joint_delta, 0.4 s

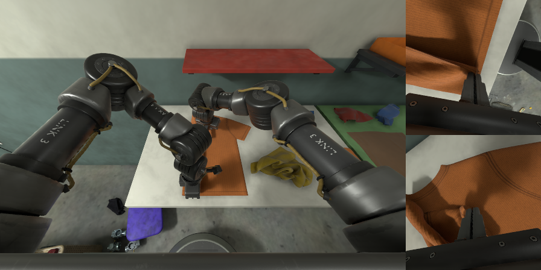R joints 88 -9 -114 51 -69 -16 -3, 684 -45 827, 43 -20 -88, -41 -91 1, 2. L joints 97 -3 -116 123 -64 -8 -57, 339 33 825, 0 0 -100, -100 -1 0, 2. Torso joints 700. Base. Head 0 49. Camera 128 0 1394, 66 0 -75, 0 -100 0

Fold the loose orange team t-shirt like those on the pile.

R508483493479527519440499 L502507500514499496506499 B500500500
